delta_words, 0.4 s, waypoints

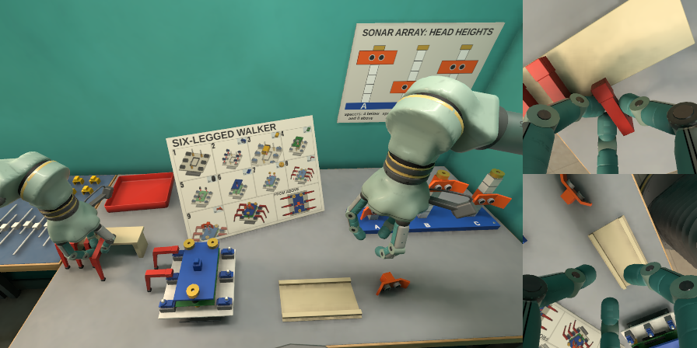R 206 378 293, 0 100 0, -84 0 -55, 31, tips 0 -23 147, 20 11 147, -20 12 147. L -395 522 373, -1 100 10, 100 0 5, 11, tips 0 18 146, 11 -7 145, -6 -6 145. Base. Head -13 38. Camera 603, 0 62 79, 100 0 0

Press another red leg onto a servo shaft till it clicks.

R right 0 tipaway 0 close 1t500500500i500500500m500500500 L up 4 tipaway 0 close 11t500487495i488508493m511510493 B499500500 E500500
